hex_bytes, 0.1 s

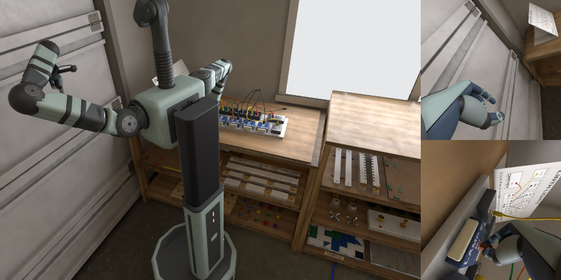R -40 921 1588, 56 65 51, -64 -5 77, 0, tips 9 34 103, 13 51 107, 6 38 52, -9 37 46. L -635 494 1049, 0 100 0, 49 0 -87, 11, tips 13 -23 105, 13 -56 105, 5 -36 62, -8 -34 55. Base. Camera 996, -2 58 81, 100 3 0

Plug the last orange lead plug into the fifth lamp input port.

800800800800800800FFF7CD72684D7CD90D873800800800800800800800800800800800800DE2800800800800800800800800800800800800800800800
